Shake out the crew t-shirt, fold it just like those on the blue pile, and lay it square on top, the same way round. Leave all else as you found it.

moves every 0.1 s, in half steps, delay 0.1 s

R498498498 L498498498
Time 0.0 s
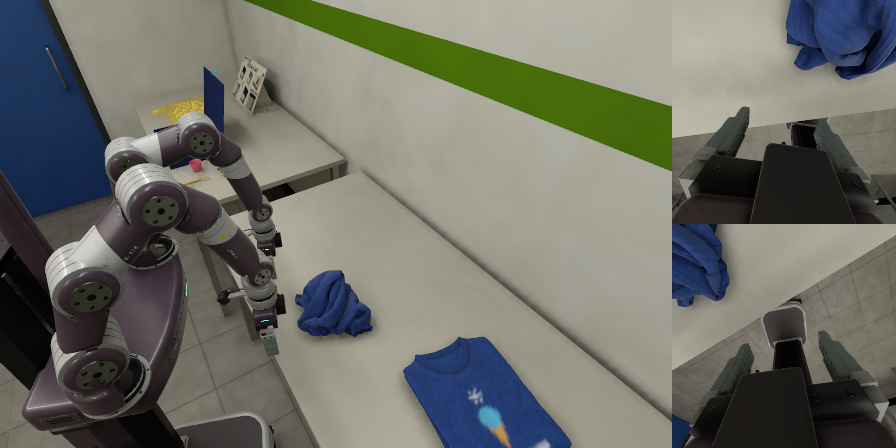C539 R453706393500600500518500402094e426588373 L438725472500600500518500402094e414603459

R513498494500500498500
R539494489501500496500
R566492483503500492500
R588492480503500490500
R602490478500500488500
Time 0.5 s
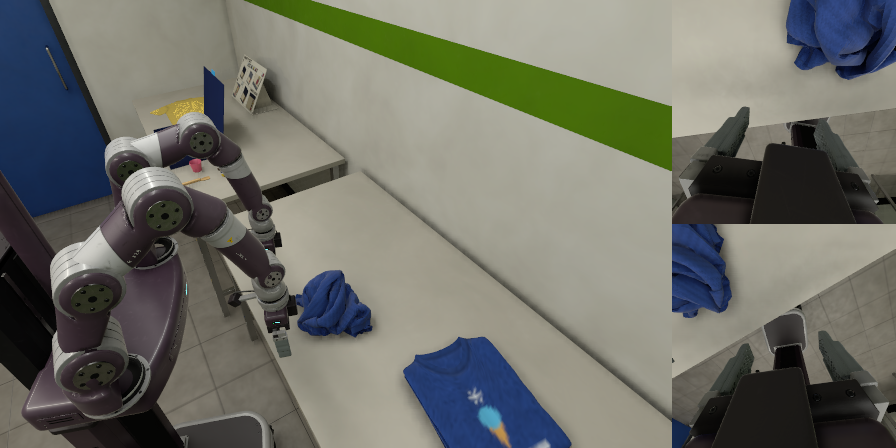C539 R463705391504600501518500402094e428588371 L438725472500600500518500402094e414603460

R606488478500500488500
R606488480502500486500
R607488482502500486500
R608486481502500486500
R607486482502500486500
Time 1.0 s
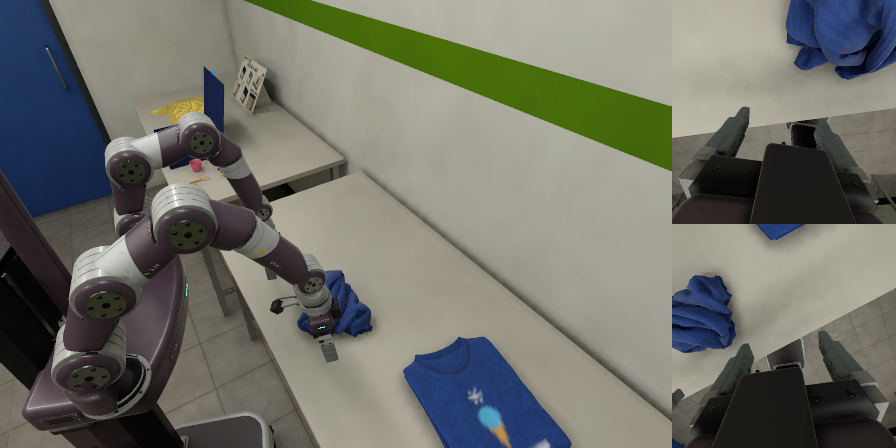C539 R491703386514599503519500402094e439593367 L438725472500600500518500402094e414603459

R606486480502500486500
R604486478502500486500
R604484480502500486500
R604486480502500486500
R604488480502500486500
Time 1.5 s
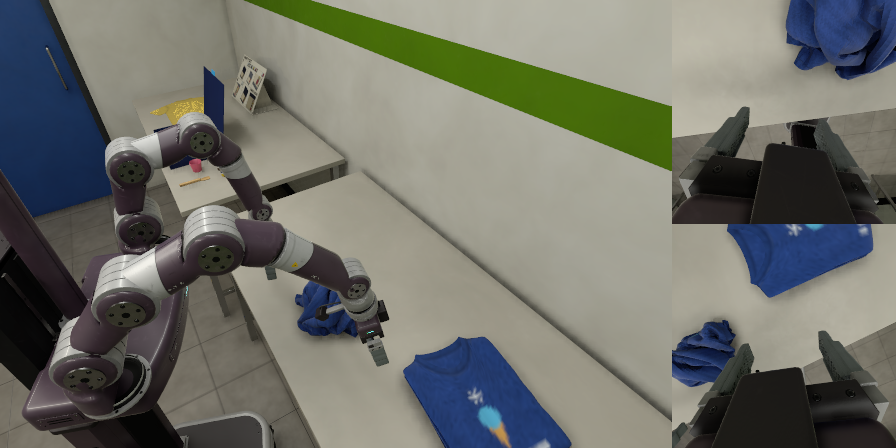C539 R519699382524597505519500402094e449602363 L438725472500600500518500402094e414603459

R606488478502500486500
R592488480502500488500
R569490485501500490500
R539492491501502492500
hold
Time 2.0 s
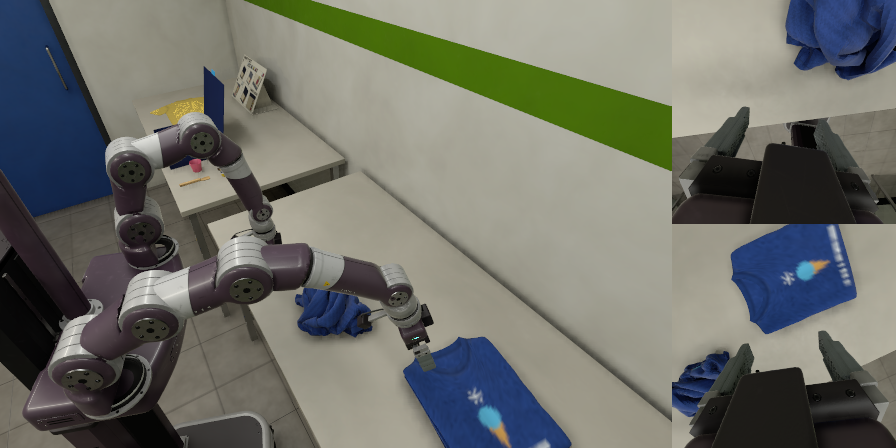C539 R542697377532594506519500402094e459616360 L438725472500600500518500402094e414603459

R500498500
hold
hold
hold
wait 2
R496496499
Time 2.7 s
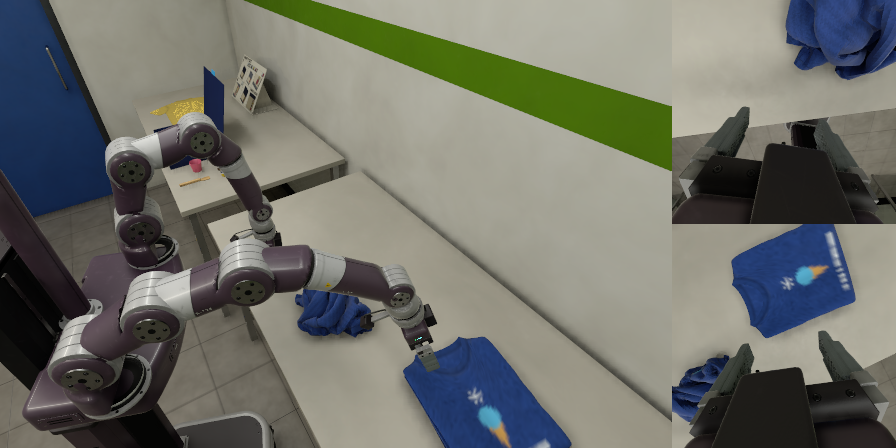C539 R543697377534594506518500402094e460617360 L438725472500600500518500402094e414603459

hold
hold
R496500501500498500500
R491506511498492502500
R483512524496484503500
R475522540497478504500
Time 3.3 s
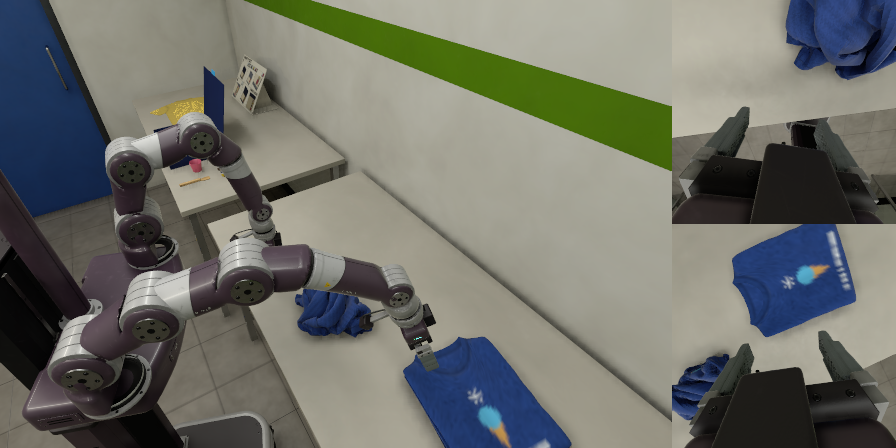C539 R542697378533594507520500402094e460617360 L438725472500600500518500402094e414603459

R466528549495472507500
R465530553495468507500
R467530553495466507500
R467532555495466507500
R465534555495468507500
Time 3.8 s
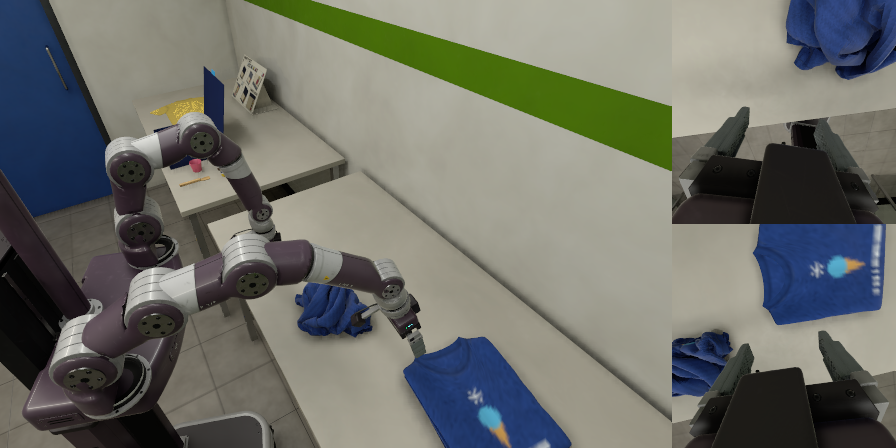C539 R534705390526596510545497411094e459620366 L438725472500600500518500402094e414603459

R463534555495468509500
R463532555495468509500
R463530555495468507500
R463530555495468507500
R463530553495468507500
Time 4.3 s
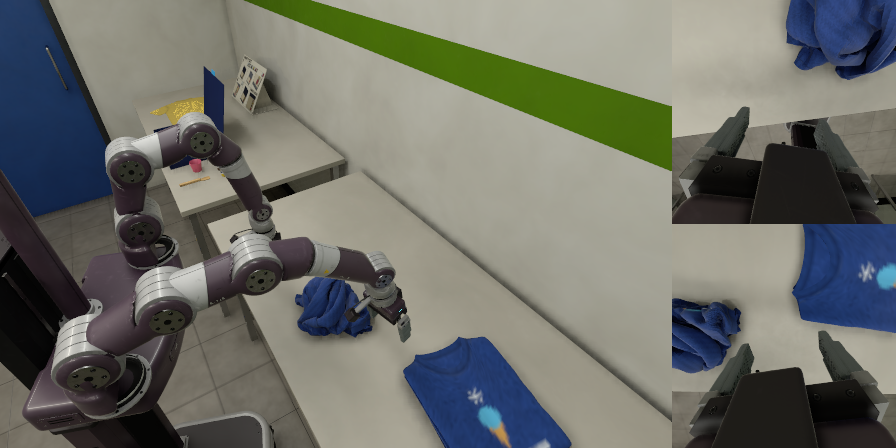C539 R525714406516598511569496428094e459627375 L438725472500600500518500402094e414603459

R463530553497468506500
R464532551497468506500
R466530549495470507500
R473522536497476506500
R484510516
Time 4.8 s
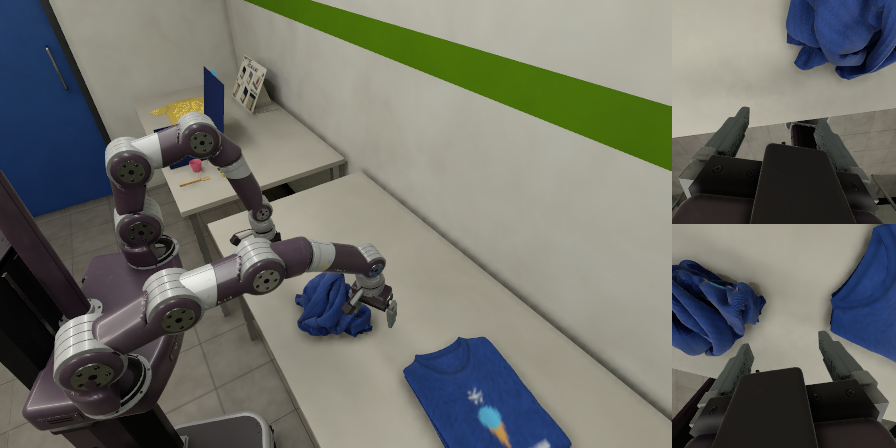C539 R516723420507599509587498451094e457637383 L438725472500600500518500402094e414603459

R492502503500496500500
hold
hold
hold
hold
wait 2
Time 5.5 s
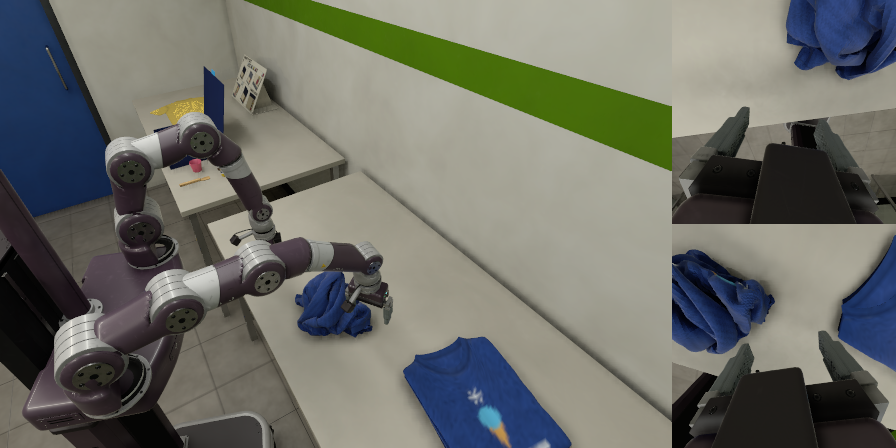C539 R514724422505600508590499456094e457640385 L438725472500600500518500402094e414603459

R497496494
hold
hold
hold
R484504498504500497460
R466512499506500497460
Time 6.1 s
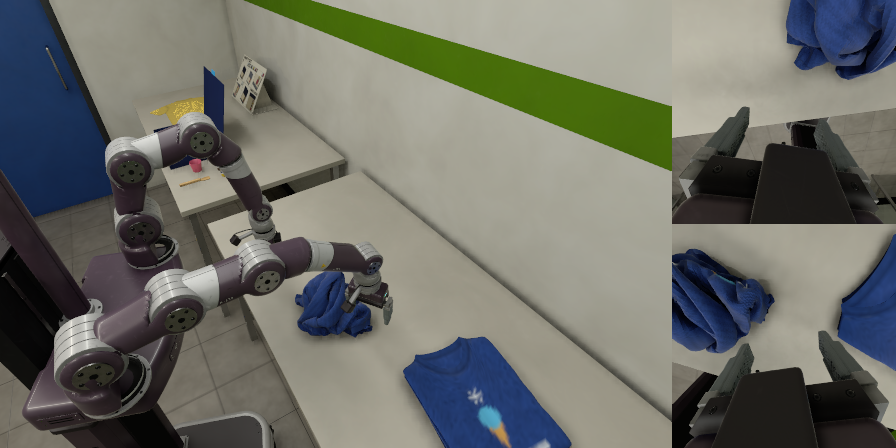C539 R514724422505600508590499456094e457639385 L438725472500600500518500402094e414603459

R447520499510498497460
R436526501511498494487
R432528501513498494500
R434530503515498494500
R440536506519498493500
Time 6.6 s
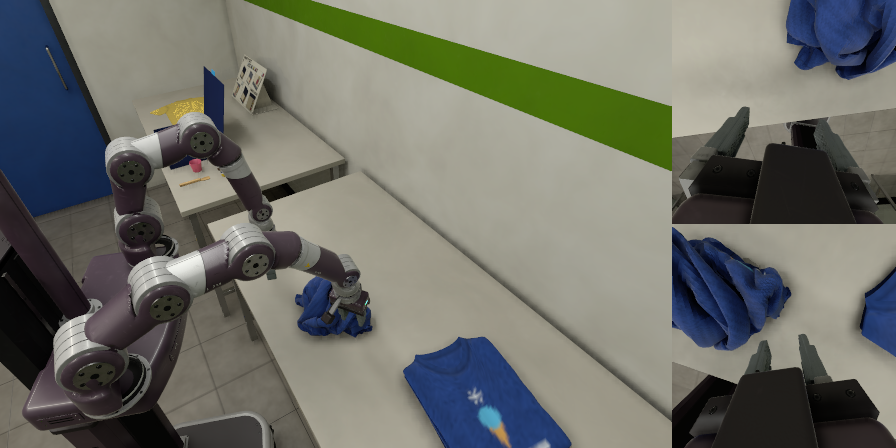C539 R501730422509598517590499457041e452627385 L438725472500600500518500402094e414603459

R449544509519498491500 L500498498
R466556515515498494500
R485564520510498497500
R497570523
R507568521
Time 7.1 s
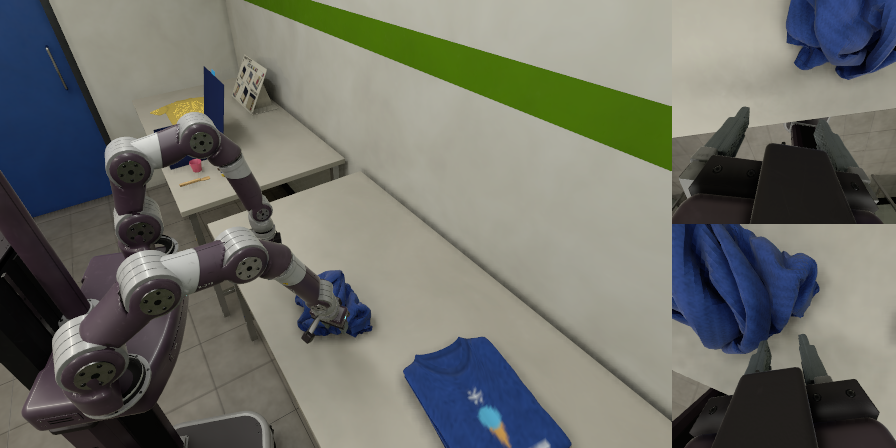C539 R491744426514594530591500459041e449633386 L438725472500600500518500402094e414603459

R513552518
R514532512
R509514507
hold
hold
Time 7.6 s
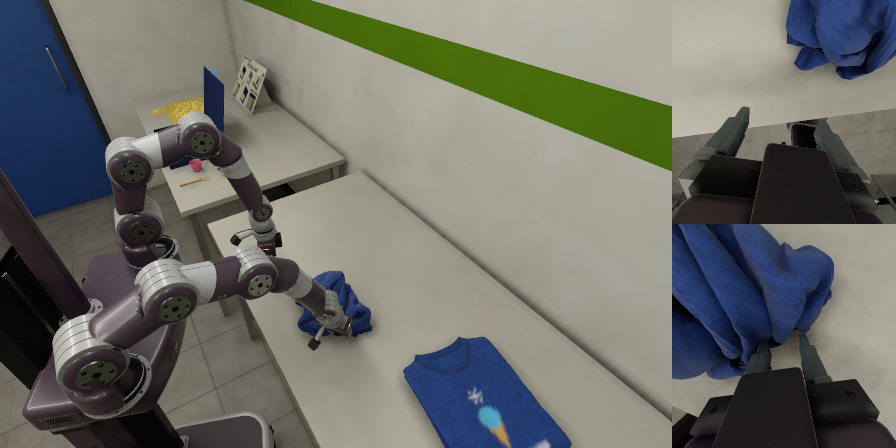C539 R493756430514594531591500459041e451646388 L438725472500600500518500402094e414603459

hold
hold
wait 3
R500498500502500500460
hold
hold
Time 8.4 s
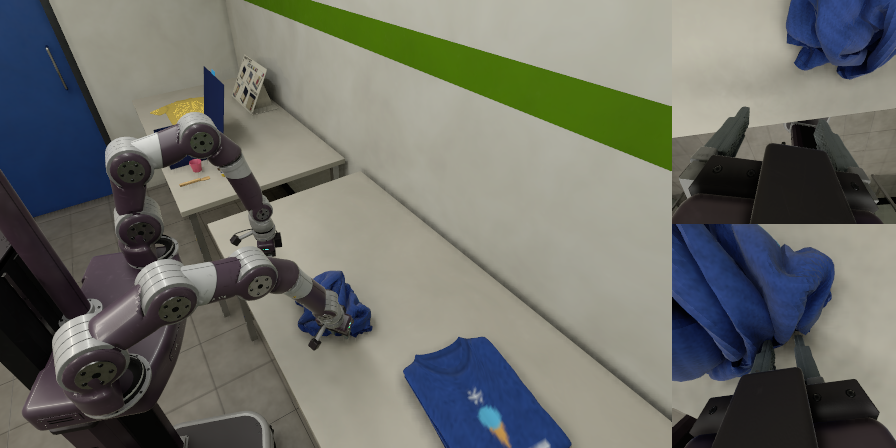C539 R493756430514594531591500459015e451646388 L438725472500600500518500402094e414603459

hold
hold
hold
R496474501502502498500
R497448504505502495500
R495420505507504495500
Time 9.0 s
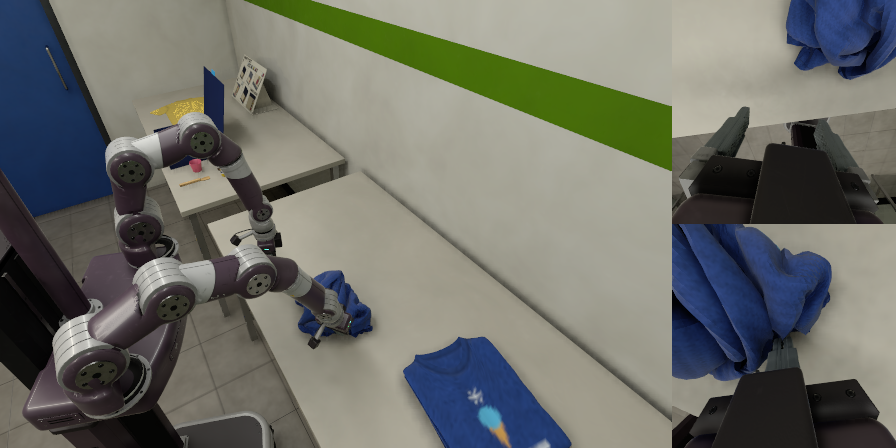C539 R493753431516593532591499458002e450645388 L438725472500600500518500402094e414603459

R495404505510504497500
R494394503510504497500
R496394501510504497500
R496394501510502497500
R494394503510502497500
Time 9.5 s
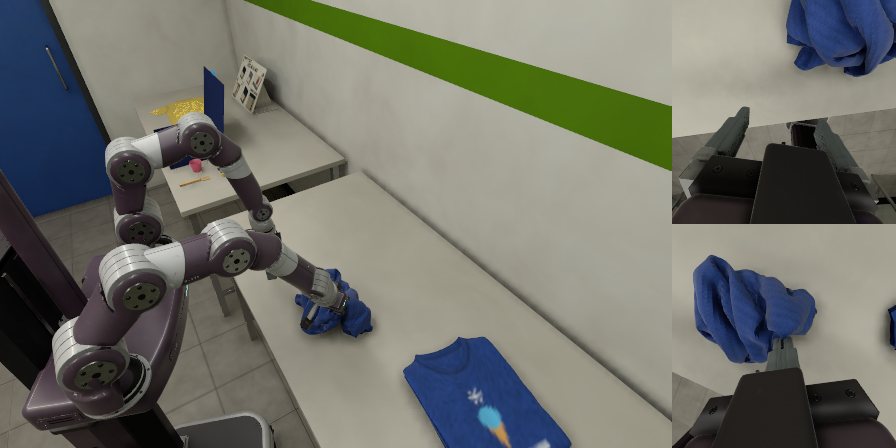C539 R493727432521589539589499454002e444625384 L438725472500600500518500402094e414603459

R494392503515504492500
R492392501519506489500
R492390497521506489500
R494390497521506489500
R494392499519506489500e451452464
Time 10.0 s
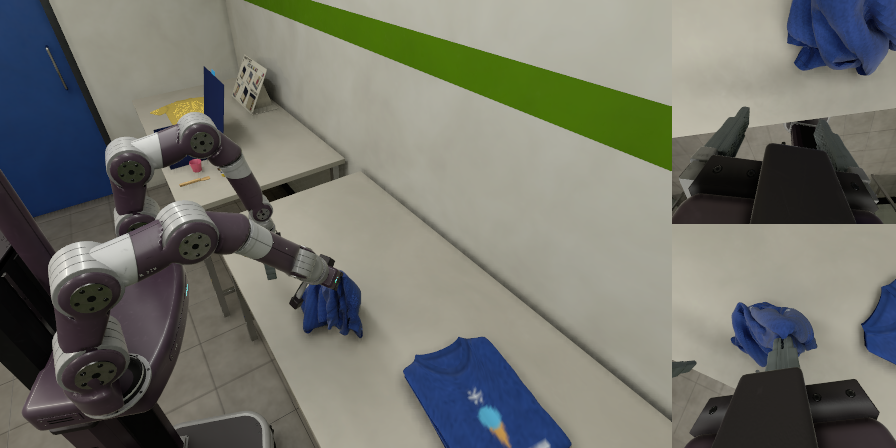C539 R491700433530581551587499450002e433608375 L438725472500600500518500402094e414603460

R492392501519504489500e453450466
R492390501519504489500e451452466
R492386499519506489500e449456466
R490388497519506489500e449460466
R490388497518504487500
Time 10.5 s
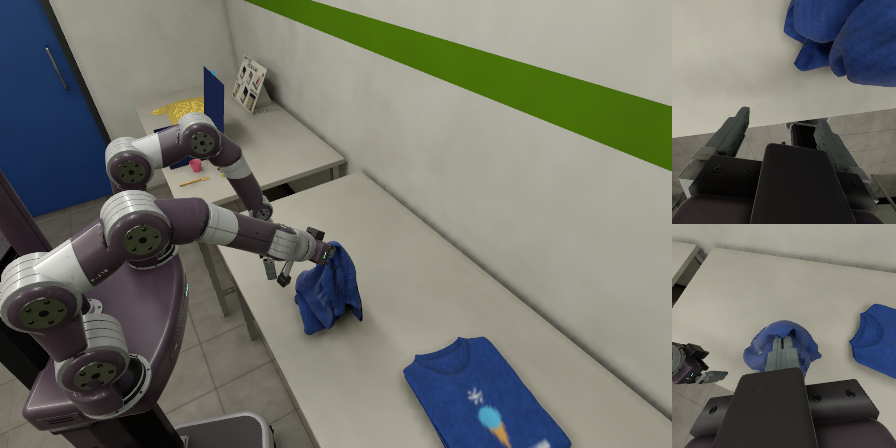C539 R489671433540568561584499446002e419595365 L438725472500600500518500402094e414603460

R490390497518504487500
R492390497519504489500
R494388497518504487500
R496386499518504487500
R492388497517504488500
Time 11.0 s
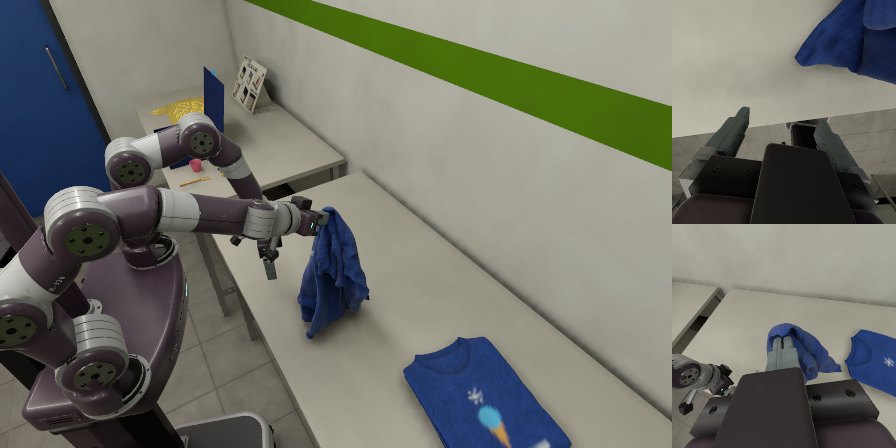C539 R488643432550552569582499442002e407587357 L438725472500600500518500402094e414603459

R492388497517504488500
R493388495517504488500
R495388495518504485500
R495388493518504485500
R495390491517504488500
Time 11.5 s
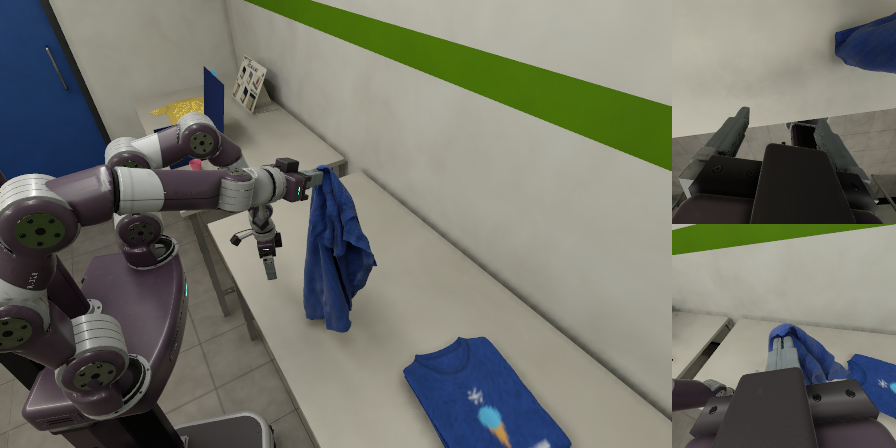C539 R486615432557535574579499439002e398578351 L438725472500600500518500402094e414603459

R495390491517504488500
R495394493517504488500
R493412495515504488500
R496438497511502490500
R496466499
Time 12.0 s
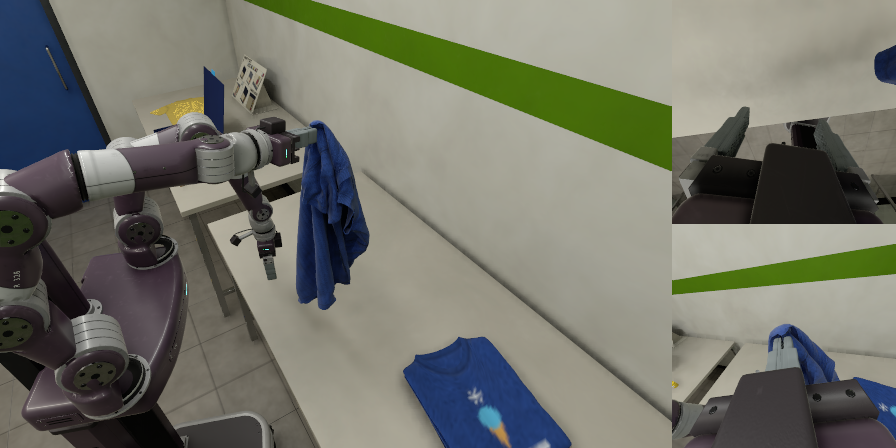C539 R485590430563519576577499436002e393574347 L438725472500600500518500402094e414603459

R498486498
hold
hold
hold
hold
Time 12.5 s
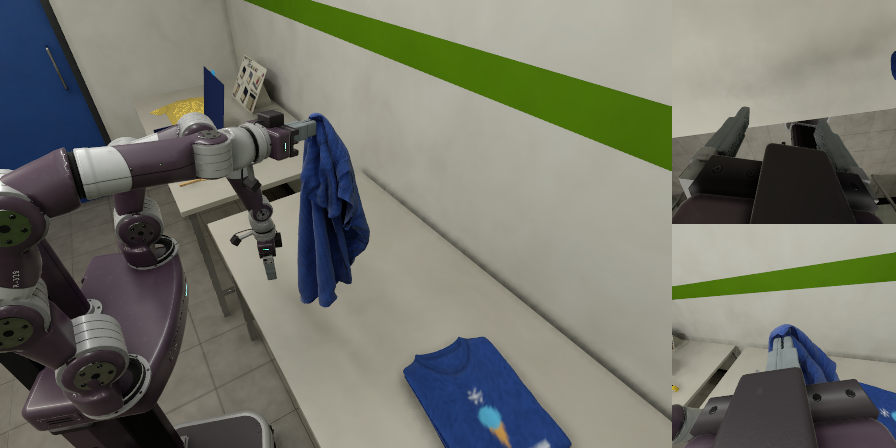C539 R485587430563518576577499436002e392573347 L438725472500600500518500402094e414603459

R496496497
hold
hold
hold
hold
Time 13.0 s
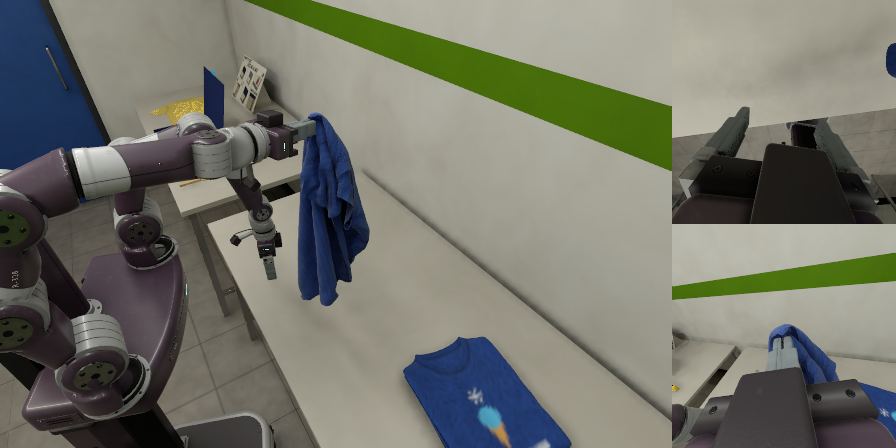C539 R485587430563518576577499436002e392573347 L438725472500600500518500402094e414603459

hold
hold
hold
hold
hold
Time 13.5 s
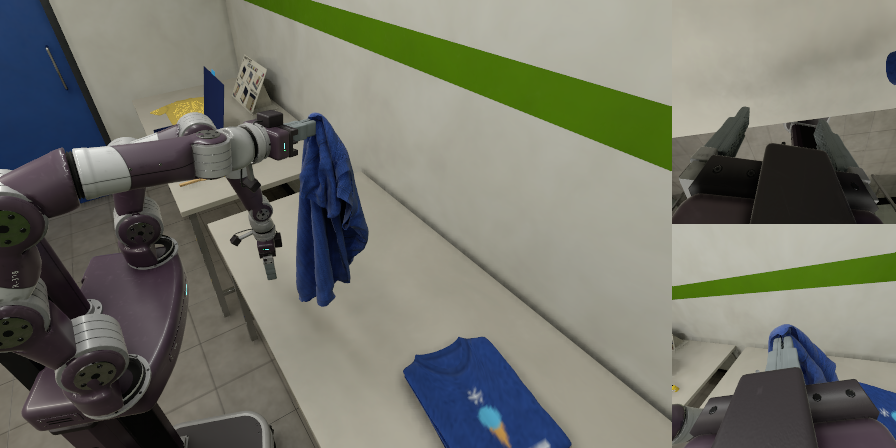C539 R485587430563518576577499436002e392573347 L438725472500600500518500402094e414603459

hold
hold
hold
hold
hold
hold
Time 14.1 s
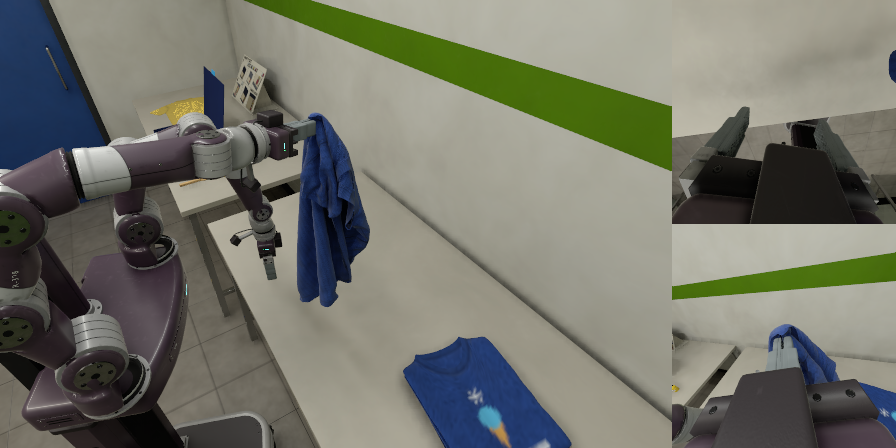C539 R485587430563518576577499436002e392573347 L438725472500600500518500402094e414603459

hold
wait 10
Le511494507
Re500498500 Le526488513
Le530486516
R498500498e500498500 Le530490514
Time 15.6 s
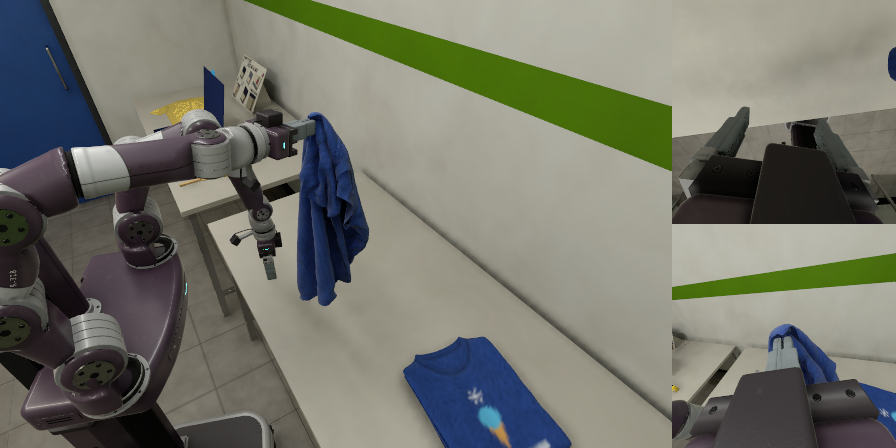C539 R485587430563517576577499436002e392573347 L438725472500600500518500402094e417602461

Re500504500 Le528490514
Le524492511
R496496497502500500500e500500500 Le524494511
Re500502500 Le524494511
R498498498
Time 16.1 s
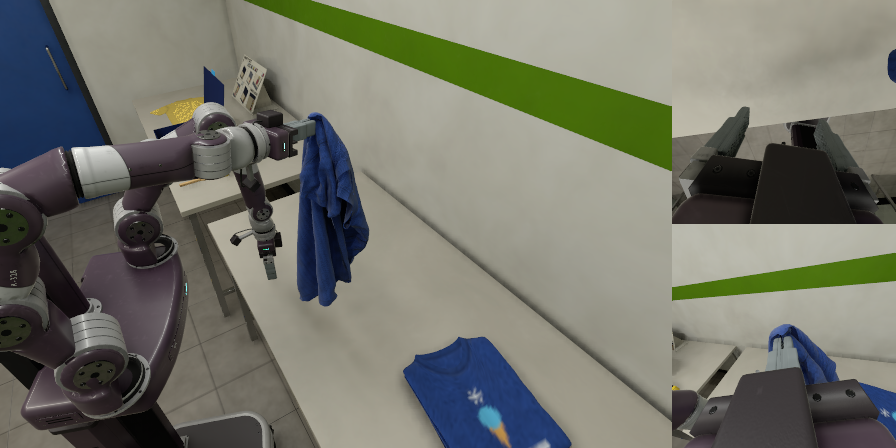C539 R485587430563517576577500436002e392573347 L438725472500600500518500402094e424600464

Re502504502 Le515498508
hold
Re500502500 Le511498507
L498498500502500498500
R497498496505502505500 L503494508503498494500
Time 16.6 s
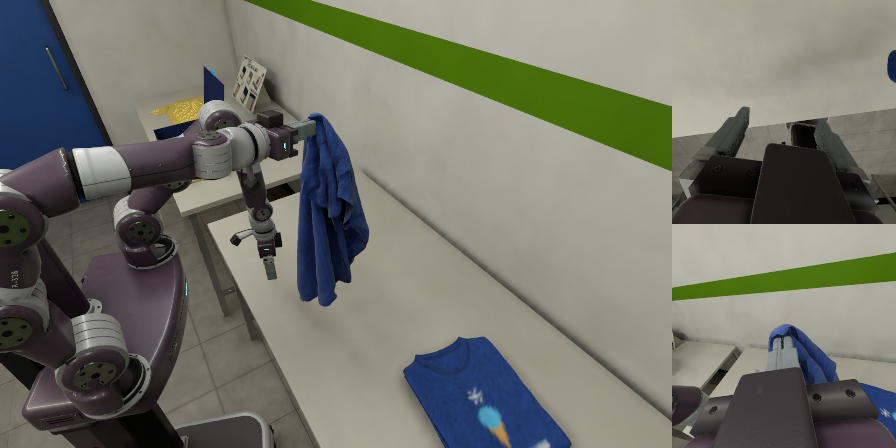C539 R485587430563517576577500436002e392573347 L438725472500600500519500402094e427599466

R497498494512504513500 L512488511504498485500
R499498494519506520500 L518480512505496477500
R499496492521506523500 L520474513504496473500
R501498494524508525500 L522472517506496471500
R501498494524508527500 L525472519510494468500
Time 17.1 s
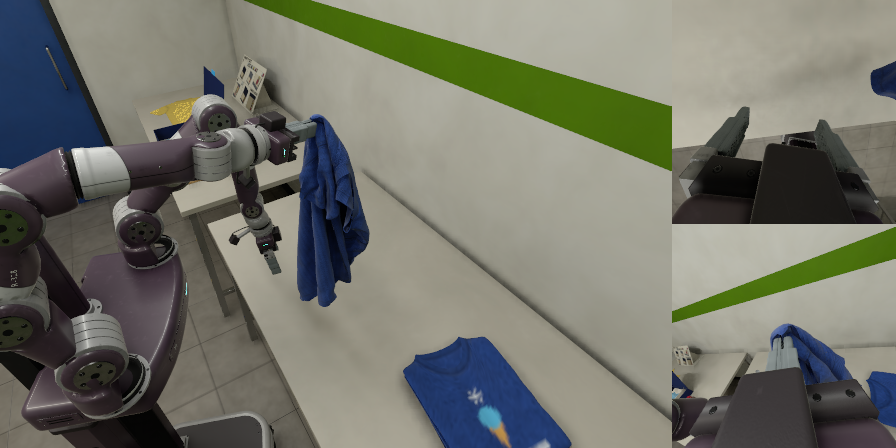C539 R486587429563517576573520434002e392573347 L442721475517598505521501402094e424596467

R501498494524508527500e502478502 L524470515510494468500e473490498
R501498492524506527500 L524470511508494471500
R501500492524506527500 L522468511508496471500
R501496492524508525500 L519466510508496471500
R501498494524508525500 L519464508508494469500e484494498
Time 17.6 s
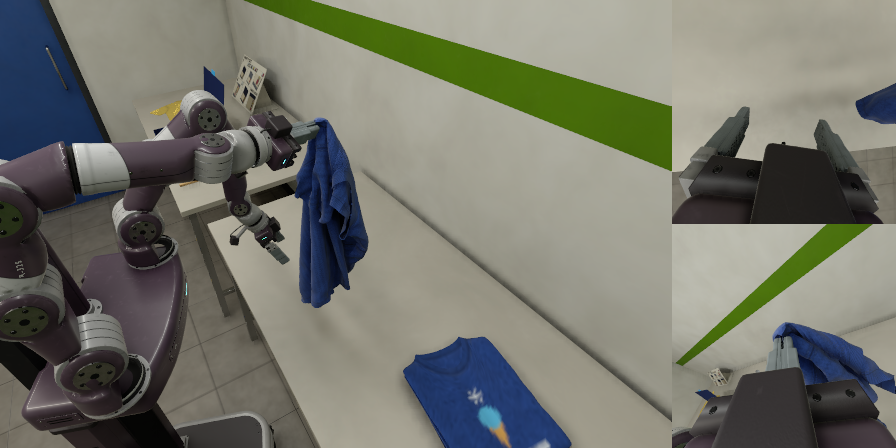C539 R487588428564517575559551438002e392570347 L449713479542590514526502404094e418593467

R501496494524508527500 L519462506508494469500e483498496
R501496492524508527500 L517462506508496469500e483500496
R501494492526508525500 L515460504508496471500e488502498
R503498492524506525500 L512462502508494471500e487504496
R503496492524506527500 L510460503508494469500e487506496
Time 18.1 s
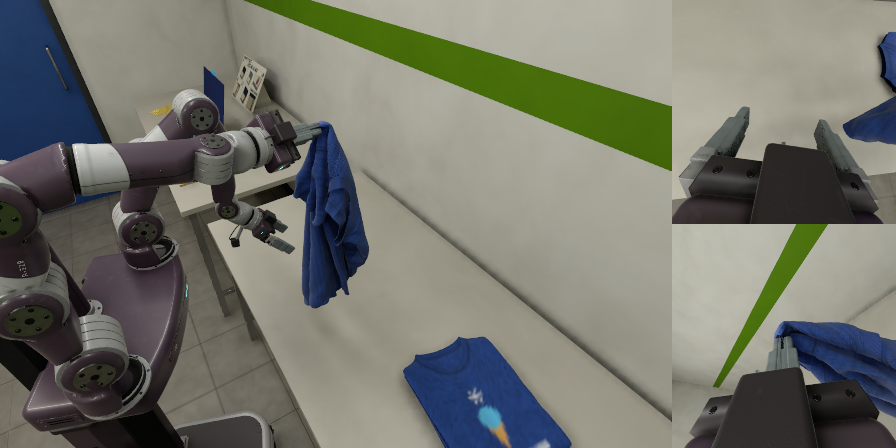C539 R488588427565517574540576448002e392570347 L454704481564574522532501405094e414592466

R503496492524508527500 L508458501508496469500e488508500
R501496494524508527500 L506456501508500473500e486504504
R501498494526508525500 L504458497503512479500
R501498492526508525500 L503460492500526486500
R501498492526508525500 L502458486499532490500
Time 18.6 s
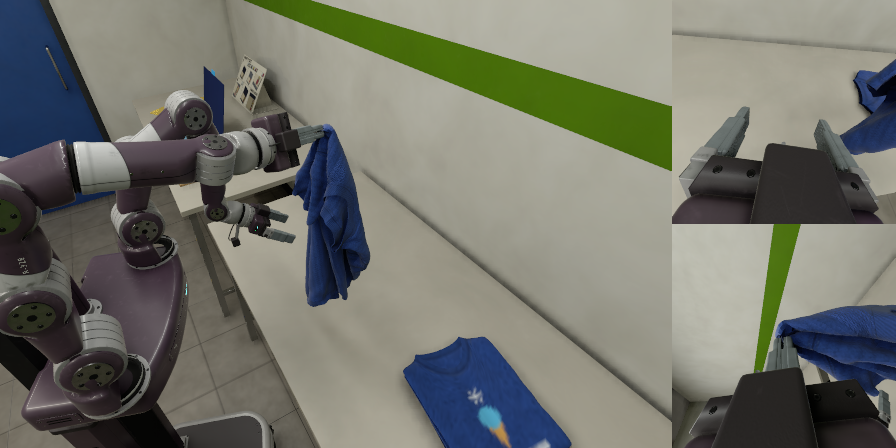C539 R489588425566517573516592465002e392569347 L456693481579556523529499404094e410592467

R501496492524508525500 L502456482499534492500e446474503
R501496492524508525500 L501456480499536494500e451476498
R501496490526508525500 L501456476499536494500
R503498492526508525500 L502456473499534492500
R503500494524508527500 L502456471499534492500
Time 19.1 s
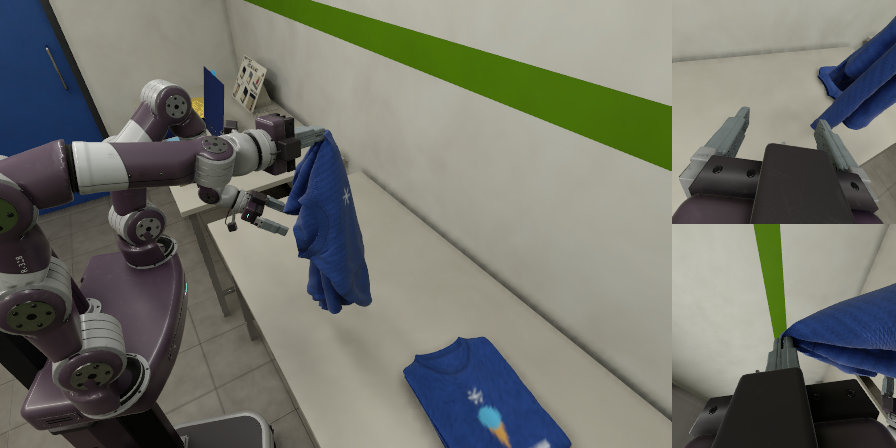C539 R490587424567517572491599486002e392568347 L457682476586550497499497400094e398586468

R503498494524508527500 L504454471499534492500
R501496492526508525500 L504454471499536492500
R501494490526508525500 L504452469499536492500
R501496490526508525500 L502450467499534494500
R501498492526508525500 L499448466499534494500
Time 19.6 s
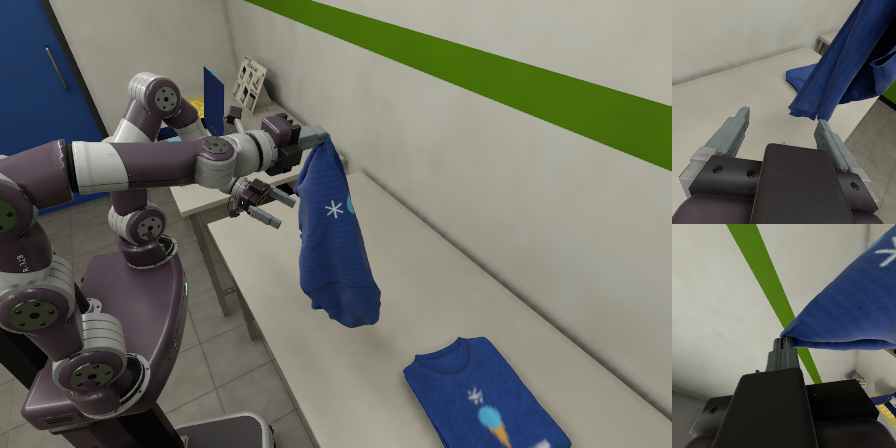C539 R491587423568517571467594509002e392568347 L458670469585544471468497405094e394581467

R501498492524508525500 L499448464497536492500
R501498492524508525500 L499450464497536492500
R503498494524508525500 L501452464499534492500
R501498494519506520500 L502460469499526494500
R501498494514504512500 L501470478499518496500
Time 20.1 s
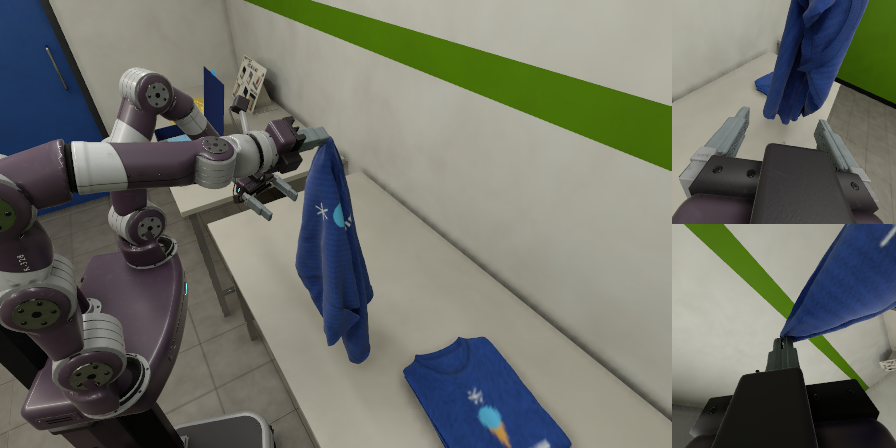C539 R492588421569518570448580531002e392568346 L459657460575539446442499419094e392577463

R499496494509502507500 L498482488499510496500
R497496496
hold
hold
hold
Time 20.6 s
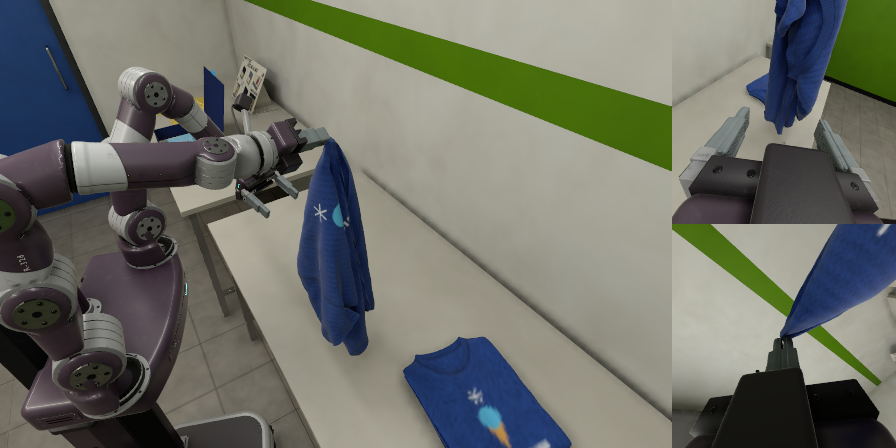C539 R492588421569518570445575535002e392568346 L459654458572537441437500423094e392576462

hold
L497496496
hold
hold
L497498496
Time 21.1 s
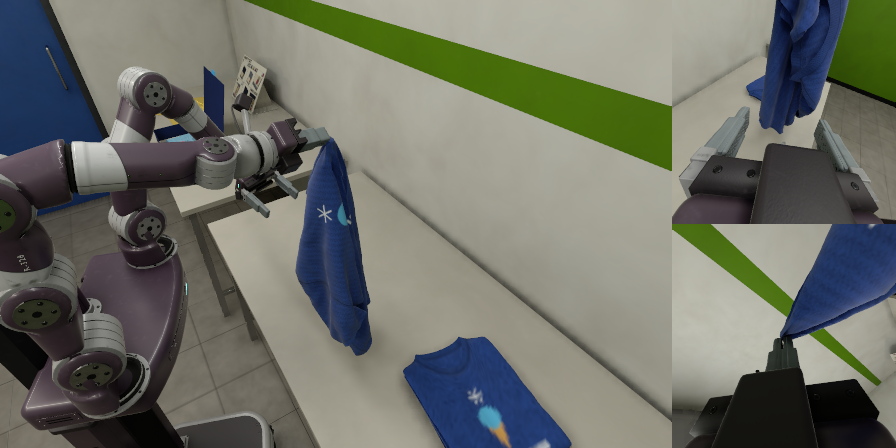C539 R492588421569518570445575535002e392568346 L459654458572537441437500422094e391576462

hold
hold
hold
hold
hold
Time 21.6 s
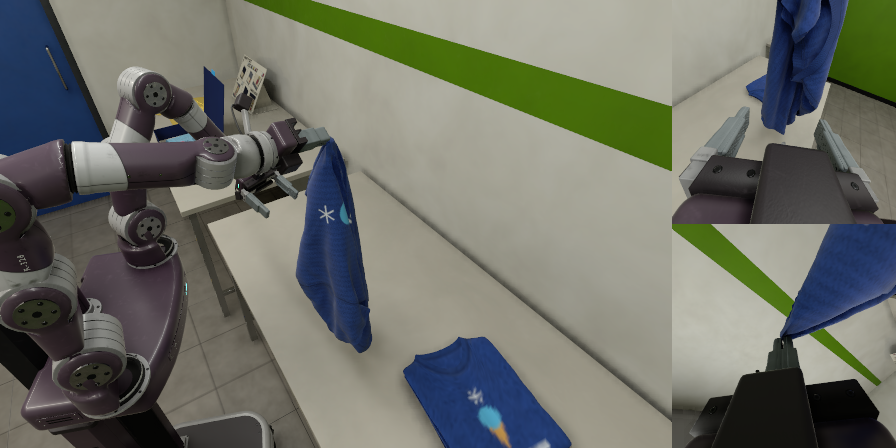C539 R492588421569518570445576535002e392568346 L458654458572537441437500423094e391576462

hold
hold
hold
hold
hold
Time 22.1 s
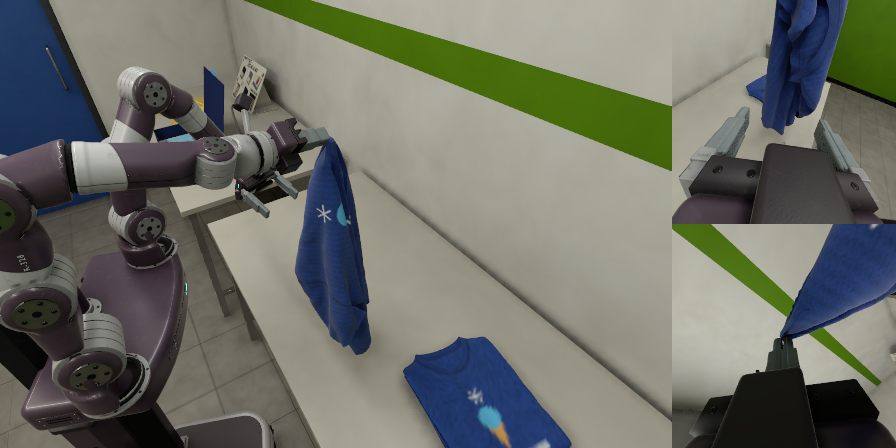C539 R492588421569518570445576535002e392568346 L458654458572537441437500423094e391576462

hold
hold
hold
hold
hold
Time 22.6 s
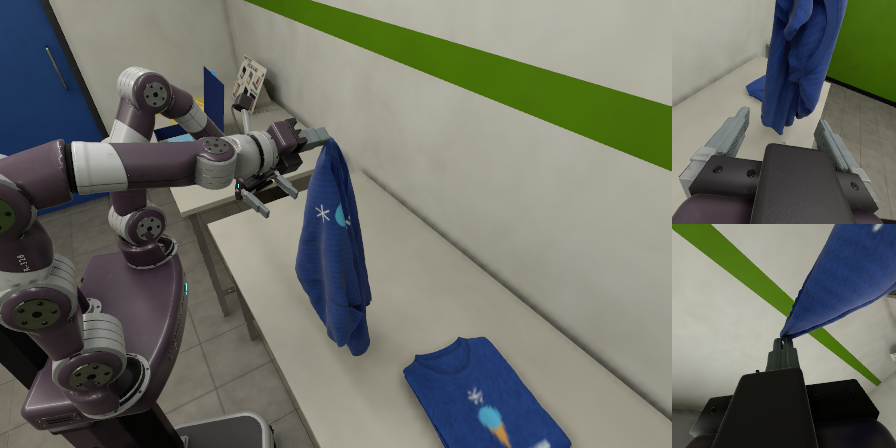C539 R492588421569518570445576535002e392568346 L458654458572537441437500423094e391576462

hold
hold
hold
hold
hold
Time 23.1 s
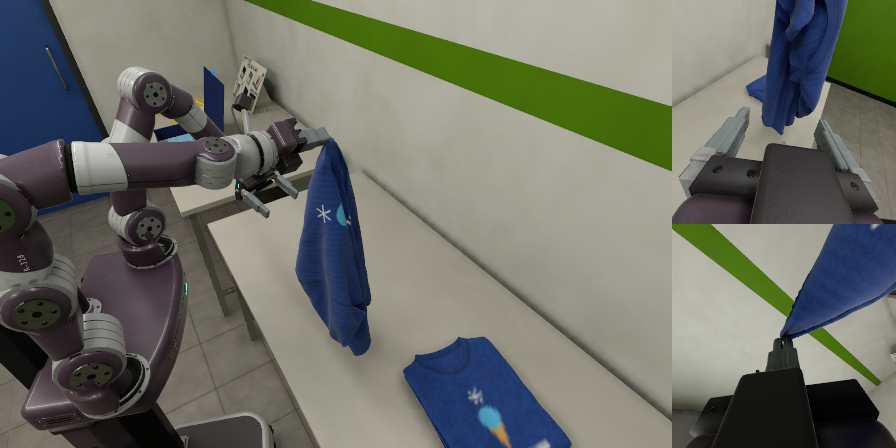C539 R492588421569518570445576535002e392568346 L458654458572537441437500423094e391576462

hold
hold
hold
hold
hold
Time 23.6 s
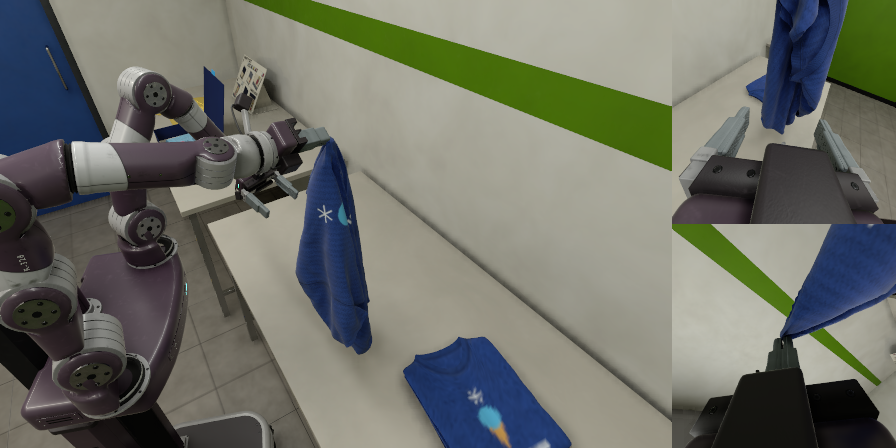C539 R492588421569518570445576535002e392568346 L458654458572537441437500423094e391576462

hold
hold
L496508484500500500472
L494520469498498498500
L494532452497496496500
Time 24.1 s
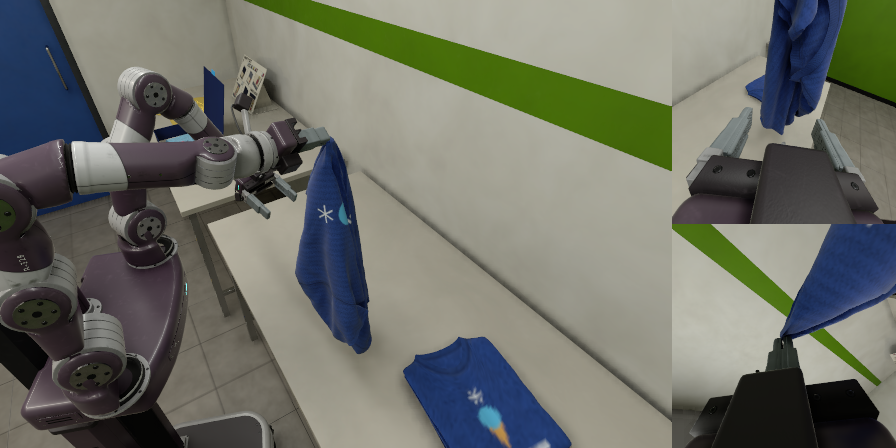C539 R492588421569518570445576535002e392568346 L458656456572537441437500422071e392576462

L494540442497494494500
L493542436495494495500
L495542436495496495500
L499540436495496495500e538534495
L501540435495494495500e545540490
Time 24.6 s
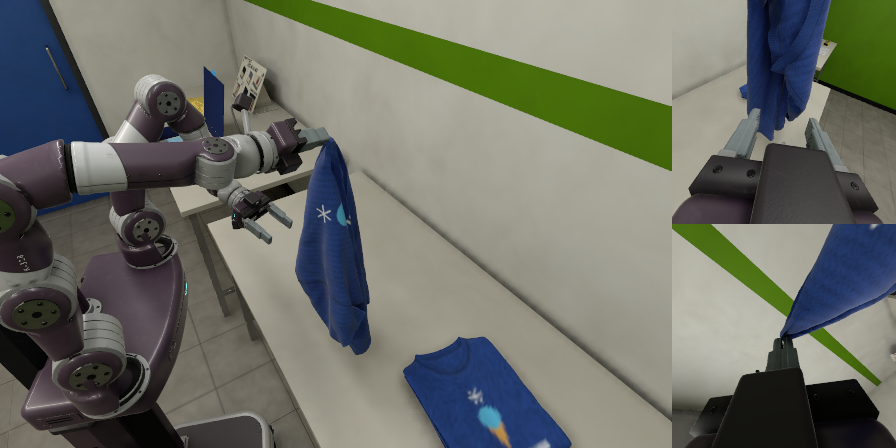C539 R492588421569518570445576535002e392568346 L458666441576531443440500420066e398581462

L501540435495492493500e553544489
L501540435495492493500e564552483
Re500494500 L505538435495492491500e566560469
L509534434495492491500
L520528435495494493500
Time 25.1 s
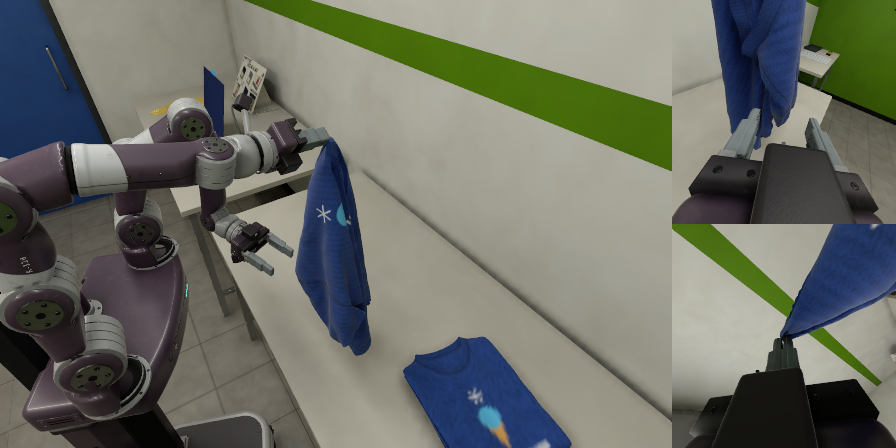C539 R492587421569518570445576536002e392569346 L460677424582523447446500416066e413594458

L532524437
L550516449
L560510466
L554504485
L540500497
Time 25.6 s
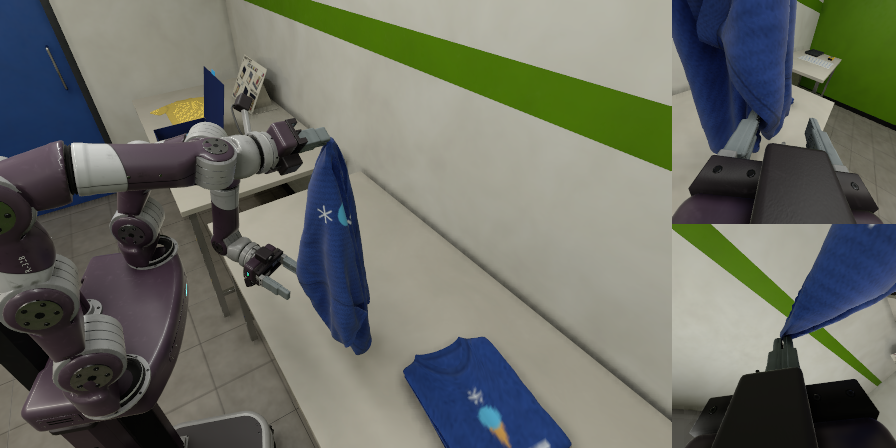C539 R492588421569518570445575536002e392568346 L472682412583520449448500415066e424602443

L520498501
hold
hold
hold
hold
